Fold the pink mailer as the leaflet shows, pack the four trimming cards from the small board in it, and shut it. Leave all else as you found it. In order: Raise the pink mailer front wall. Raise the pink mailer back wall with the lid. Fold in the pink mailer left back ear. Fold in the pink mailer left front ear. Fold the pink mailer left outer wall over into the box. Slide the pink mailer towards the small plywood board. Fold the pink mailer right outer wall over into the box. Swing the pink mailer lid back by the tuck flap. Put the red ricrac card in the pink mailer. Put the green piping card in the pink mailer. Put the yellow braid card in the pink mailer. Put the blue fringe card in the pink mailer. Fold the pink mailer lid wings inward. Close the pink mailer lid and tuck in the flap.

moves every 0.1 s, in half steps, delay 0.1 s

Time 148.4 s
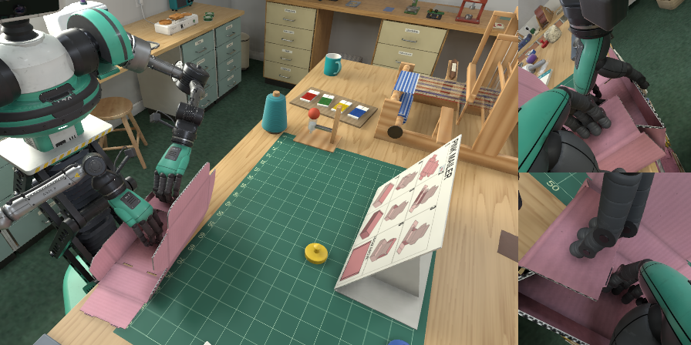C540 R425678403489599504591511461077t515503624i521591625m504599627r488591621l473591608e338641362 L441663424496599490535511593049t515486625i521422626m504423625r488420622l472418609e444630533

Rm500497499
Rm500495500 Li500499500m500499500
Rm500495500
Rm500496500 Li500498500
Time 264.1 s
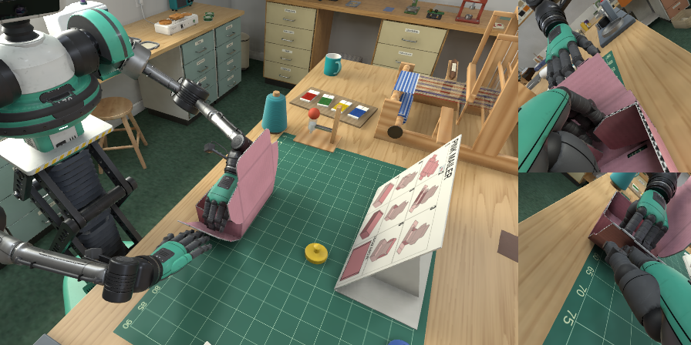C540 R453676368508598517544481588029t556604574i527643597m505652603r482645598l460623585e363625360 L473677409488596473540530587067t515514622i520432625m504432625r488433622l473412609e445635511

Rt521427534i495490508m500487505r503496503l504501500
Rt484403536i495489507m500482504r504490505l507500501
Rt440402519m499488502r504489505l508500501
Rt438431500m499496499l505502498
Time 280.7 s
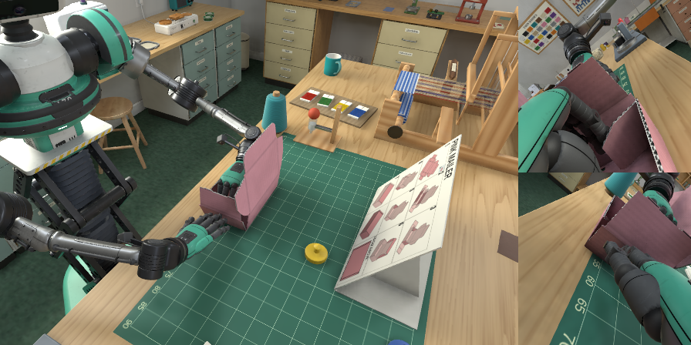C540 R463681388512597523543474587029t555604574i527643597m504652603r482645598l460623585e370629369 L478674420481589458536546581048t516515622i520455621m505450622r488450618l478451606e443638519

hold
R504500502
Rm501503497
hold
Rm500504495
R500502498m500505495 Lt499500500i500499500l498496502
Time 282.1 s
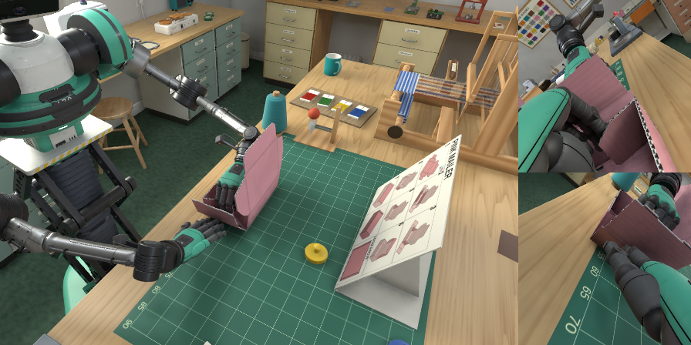C540 R461682382508598517543481588029t555604574i527643597m504653603r482645598l460623585e369628367 L478675420484591463538541583056t515516621i520447623m505444623r488444619l477445607e444636519

R492502481494500503500m500501499 L500514500508500497500t498524479i501460501m499465502r500462502l497465495
R495500488494500503500m500502497 L500506500504500500500t500516481i501472499m499469500r500469500l500481494
R495500494m500500499 L498500500502500500500t501505494i501488498m499480499l501493497
L498492498t502501500i500497499m500491499r500491498l500495498
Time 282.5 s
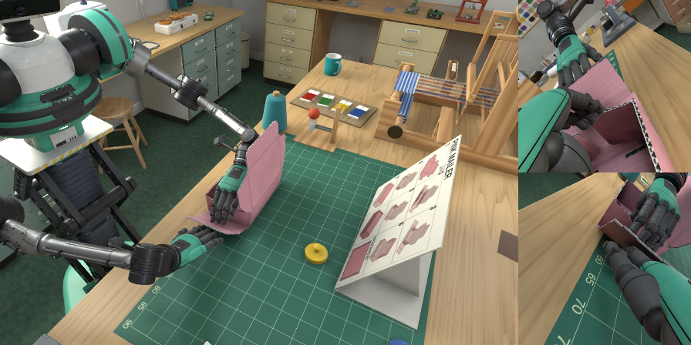C540 R459682378506599513543486589029t555604574i527643597m504652604r482645598l460623585e368627365 L478678420486594469538534586096t513537604i521396625m504402626r488401623l473400604e444636518

Rm500500499 L498484498t503499502r500497499l499497498
Rm500500499 L500474500502500498500t502497503l499498499
Rm500504495 L500462502504500498500t501496504
L503454506506500497500t500496505
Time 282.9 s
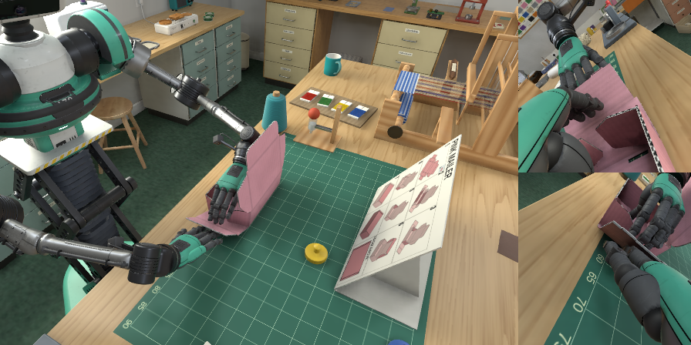C540 R459682377506599512543487589027t555604574i527643597m504648608r482645598l460623585e368627365 L478675420486594469538534586096t515536606i521393624m504393625r488393621l473397603e445635519

L503452510508500497500t500497504
L505456516508500497500t500496503
L510464521508500497500t500496503
L512478521508500497500t500495503
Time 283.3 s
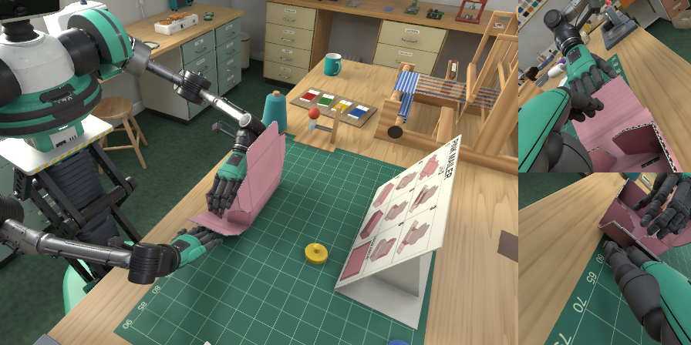C540 R459682377506599512543487589028t555604574i527643597m504650606r482645598l460623585e368627365 L478666421488596474539529587096t515532611i521393624m504393625r488393621l472395602e447631520

Lt500495503
L500498504t502496503
Lt500495503
Lt497495503
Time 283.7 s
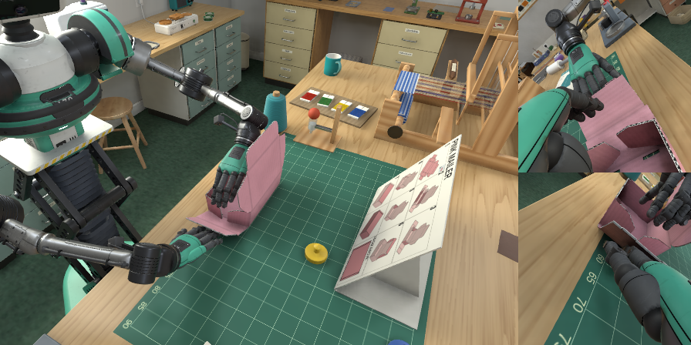C540 R459682377506599512543487589028t555604574i527643597m504650606r482645598l460623585e368627365 L480663424490597477540525588096t516525616i521393624m504393625r488393621l472395602e448629522

L500500500t500495503
Lt501496503
Lt502496503
R498500500 Lt500495502
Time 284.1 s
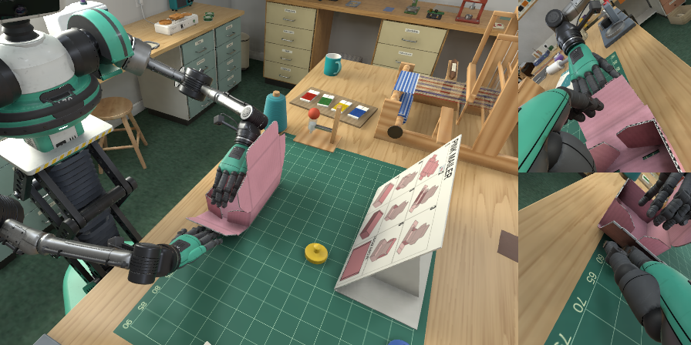C540 R459682377506599512543487589028t555604574i527643597m504650606r482645598l460623585e368627365 L480663424490597477540525588096t516519620i521393624m504393625r488393621l472395602e448629522

Lt499495502
hold
hold
L503500508t500495502i500506502m500506500r500505500l500505503
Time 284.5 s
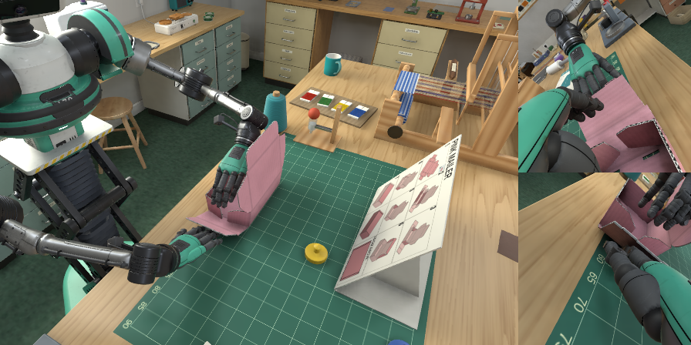C540 R458682377506599512543487589028t555604574i527643597m504650606r482645598l460623585e368627365 L480663424490597477540525588096t515514622i521393624m504393625r488393621l472395602e448629522

L507500515502500498500t500490502i500512502m500511500r500511500l500509505
L515500529504502498500t500489502i500511501m500512500r500513500l500509505
L517500537506502497500t500491500i500510499m500512500r500513500l501510504
L520500540t500490500i500510499m500512500r500513500l501510503
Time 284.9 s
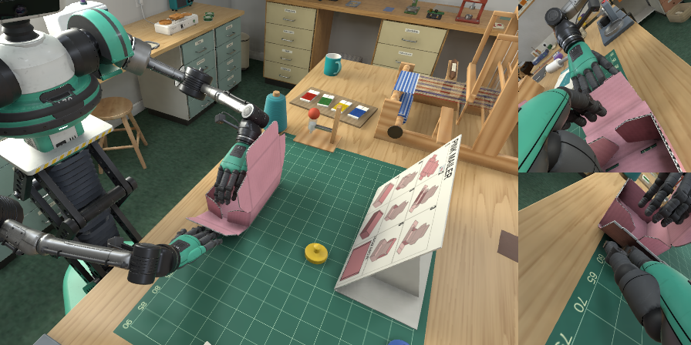C540 R458682377506599512543487589028t555604574i527643597m504650606r482645598l460623585e368627365 L481663427490597478540524588086t515505625i521404626m504403625r488403621l472403606e448629523

L520502538506500497500t500489500i500512500m500512500r500513500l500509502e502486520
L520504538t500488500i500514500m500512500r500512500l500510501
L520506538506500497500t500489500i500513500m500512500r500512500l500513500
L517512537t500489500i500512500m500512500r500512500l500512500
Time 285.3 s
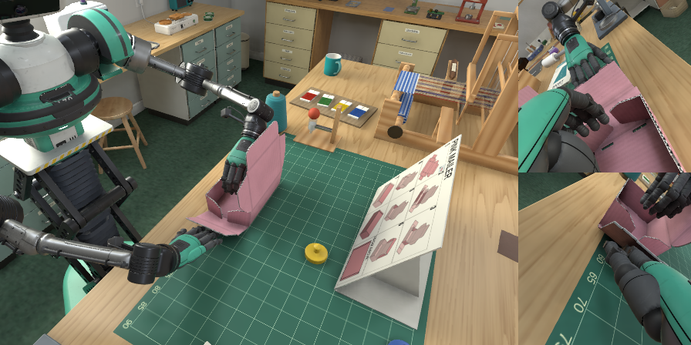C540 R459682377506599512543487589028t555604574i527643597m504650606r482645598l460623585e368627365 L486664435492598481541520589059t515492625i521418625m504418625r488419621l473415609e449626527

L519514536506500497500t500490500i500511500m500512500r500510500l500511500
L519518534506500497500t500490500i500504500m500505500r500505500l500505500
L519520532506500497500i500501500r500503500l500504500
L517526529506500497500t500490498i500506499m500503499
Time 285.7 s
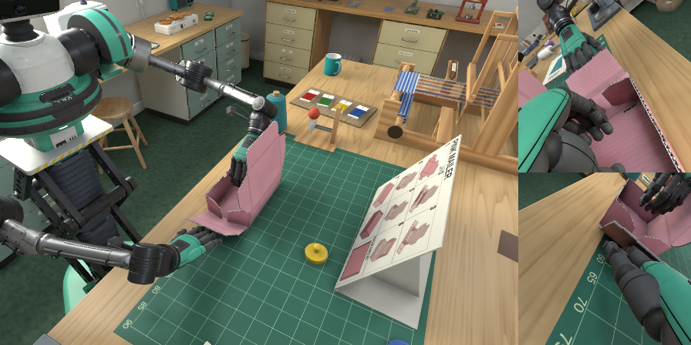C540 R458682377506599512543487589028t555604574i527643597m504650606r482645598l460623585e368627365 L490667443493599485541516590033t515479625i521432625m504432625r488432621l473429609e448626529

L514530525506500497500t500499500i500502500m500502500
L510534521t500496499i500501500m500501500
L508538517504500500500t501482495i500507498m500504499
R501500506 L507540513t500500501i500499500m500500501
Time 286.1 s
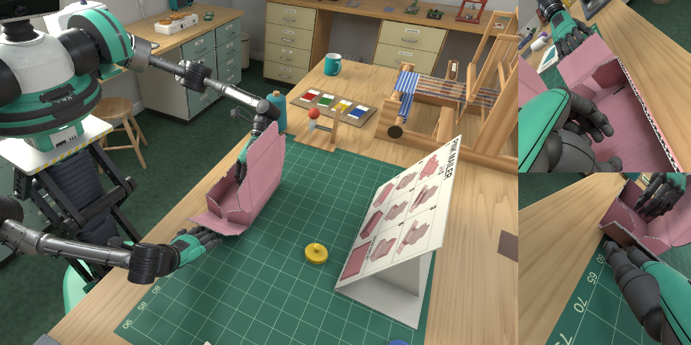C540 R458682377506599512543487589028t555604574i527643597m504650606r482645598l460623585e368627365 L493673448495599488541513590025t515474624i521434625m504433625r488433621l473431609e448626530

R499504510502502500500 L505540510t500495499i500503499m500502499
R501508510 L502530504t499509503i500496502m500498501
R501510508504502498500 L500518502
R505510508504500498500 L500514500t499507502i500497501
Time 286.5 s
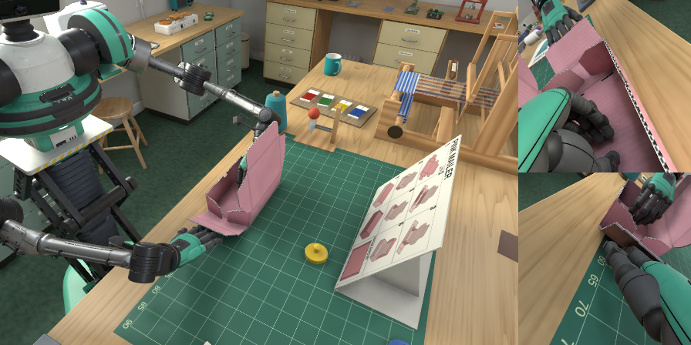C540 R458683379506599513544486589028t555604574i527643597m504650606r482645598l460623585e368628365 L494680450495599489541512590016t516467623i521437624m504435625r488433621l473431609e447628529

R505510506504500498500 L500518502t499507501
R507506507504500498500 Lt499509502
R507504509506500497500e500500498 Lt499510502
R507498509506500497500 Lt499511502
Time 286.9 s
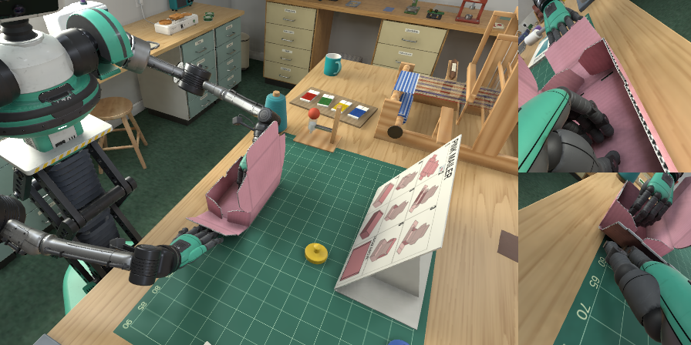C540 R459684380508598515544483588028t555604574i527643597m504650606r482645598l460623585e368629367 L494680450495599489541512590018t516467623i521434625m504434626r488433621l473431609e447628529

R507494507 Lt498512503
R507492507m500504495 Lt498513503
R504496504502500500500m500505493 L500518502t498513503
R504498504m500506492r500501499 Lt497514502
